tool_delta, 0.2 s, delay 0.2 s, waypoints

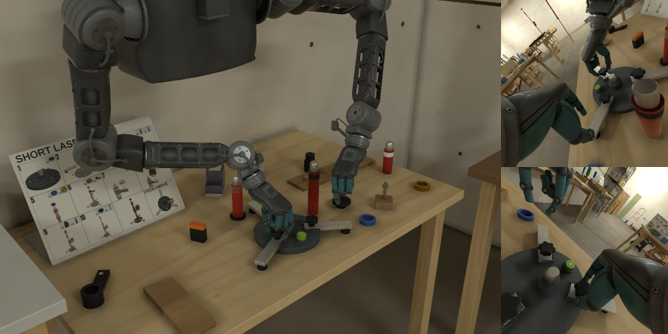R 53 751 1206, 0 100 0, 81 0 -59, 19, tips 15 23 125, 15 70 126, 7 45 69, -10 42 61. L 231 701 1300, 0 100 0, 49 0 87, 18, tips 16 -24 124, 15 -70 126, 7 -43 74, -10 -40 66. Base. Camera 805, -1 42 91, 100 2 0

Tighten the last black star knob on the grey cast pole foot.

R500500500500500500493t481506499i518494499m500500499r500500498 L500499500500500500501t500500500i500500500m500500499r500500500 B500500500
